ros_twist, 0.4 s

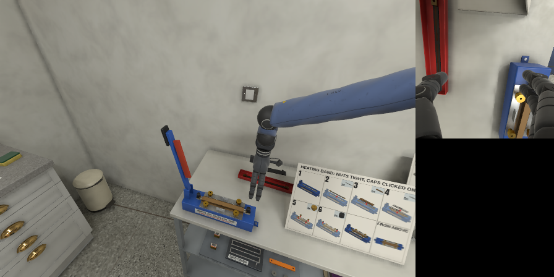R 774 -126 126, -1 0 -100, -98 19 1, 142, tips 0 -83 177, 15 82 178, -15 81 178. Camera 146 10 762, 83 14 -54, 16 -99 0

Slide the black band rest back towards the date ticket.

twist: {linear: {x: 0.206, y: -0.108, z: -0.070}, angular: {x: 0.00, y: 0.00, z: 0.00}}
gripper: {position: 0.142}
thumb: {thumb_x: 0.000, thumb_y: 0.000, thumb_z: 0.000}
index: {index_x: 0.000, index_y: 0.000, index_z: 0.000}
middle: {middle_x: 0.000, middle_y: 0.000, middle_z: 0.000}
